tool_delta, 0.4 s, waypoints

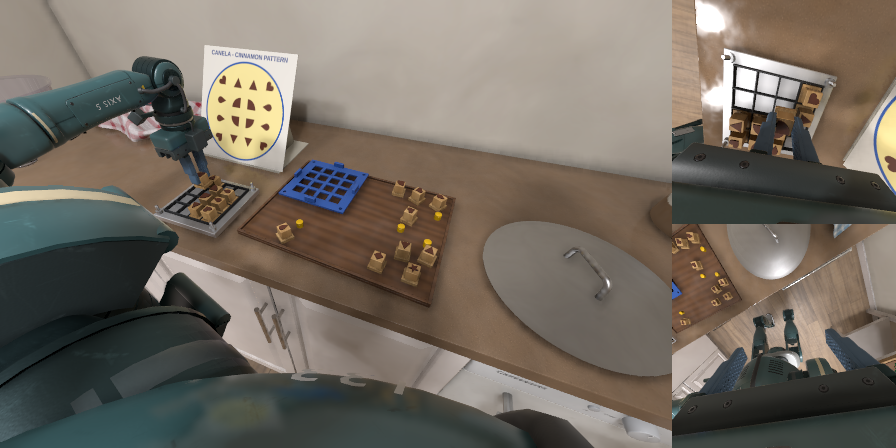R 288 -19 70, 0 100 0, 80 0 -60, 110. L -320 353 526, -1 100 0, 36 0 93, 22. Base. Head 37 44. Camera 1342, 0 70 72, 100 0 0

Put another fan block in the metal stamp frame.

R500500500 L500500526499500501491 B500500500
